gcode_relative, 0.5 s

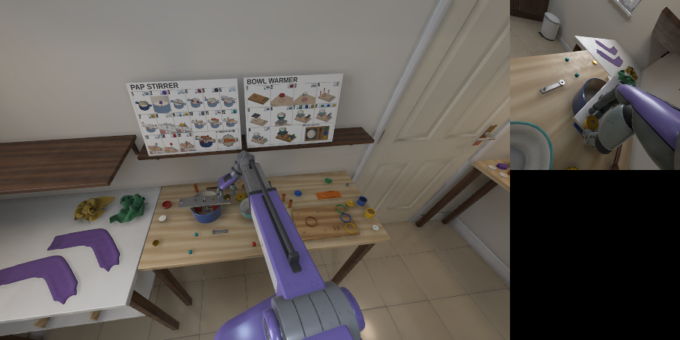R 663 -10 110, 0 0 -100, 9 100 0, 28, tips 15 25 122, 24 69 123, 7 69 122, -9 32 78, -18 32 70. Base. Camera 31 135 892, 66 -31 -69, -43 -90 0

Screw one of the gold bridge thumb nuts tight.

G91 G1 X0.0 Y0.0 Z0.0 A0.1 B0.0 C0.0 S19.4
M100 (thumb) 0.0 2.0 0.1
M100 (index) -0.5 -6.4 0.0
M100 (middle) 0.7 -7.1 0.1
